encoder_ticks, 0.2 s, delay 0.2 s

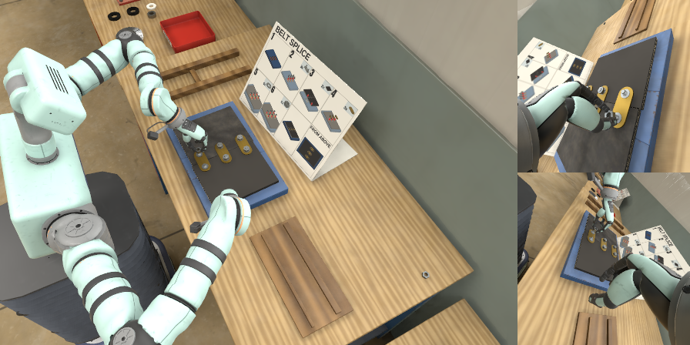R joints 97 106 -72 122 146 -66 -15, 432 -267 999, 0 0 -100, 41 91 0, 17, tips 13 19 105, 13 60 105, 5 36 62. L joints 91 51 -64 128 87 -92 92, 449 15 925, 1 0 -100, -83 56 -1, 6, tips 14 -26 105, 13 -51 105, 5 -37 55. Torso joints 161. Base. Camera 290 -717 1887, 25 50 -83, 90 -44 0
3148,3254,1223,3438,3710,1295,1882,17,13,19,105,13,60,105,5,36,62,3088,2628,1321,3505,3033,996,3097,6,14,-26,105,13,-51,105,5,-37,55,161,0,0,2048

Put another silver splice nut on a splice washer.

3148,3254,1223,3438,3709,1295,1882,17,13,19,105,13,60,105,5,37,62,3082,2627,1318,3507,3024,998,3098,0,14,-32,103,14,-46,103,5,-37,54,161,0,0,2048
